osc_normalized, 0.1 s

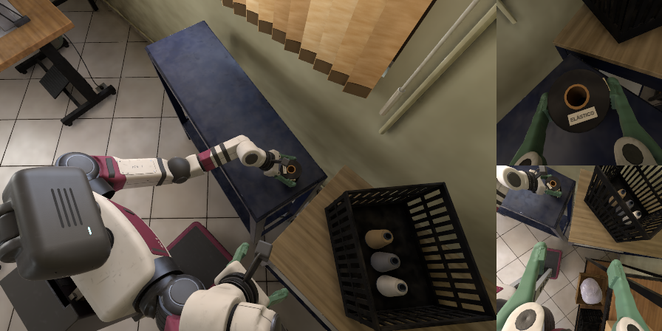R 252 -285 1341, 43 -5 -90, -7 -100 2, 100. L 594 -134 984, 50 -58 -64, -76 -65 0, 86. Camera 240 -268 1915, 26 27 -93, 70 -71 -1

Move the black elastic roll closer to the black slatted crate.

[0.000, 0.000, 0.000, 0.000, 0.000, 0.000, -1.00, 0.000, -0.001, -0.019, -0.002, 0.000, -0.005, -0.40]
